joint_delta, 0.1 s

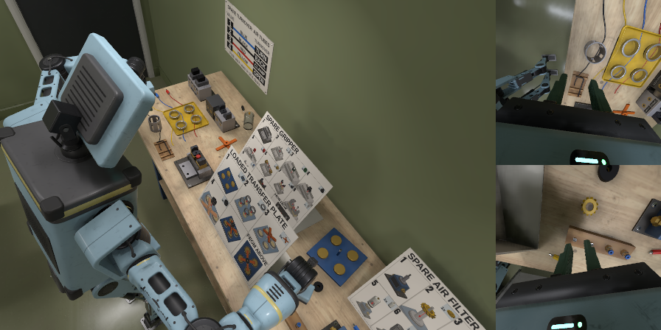R joints 113 96 -106 95 -92 84 -19, 325 -623 86, 1 0 -100, 31 -95 0, 22. L joints 106 66 -85 117 94 -96 -51, 401 325 172, 1 0 -100, 98 -21 1, 41. Torso joints 494. Base. Camera -39 -719 1170, 45 42 -79, 73 -68 6

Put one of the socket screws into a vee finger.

R495500496505499492505500 B500500500
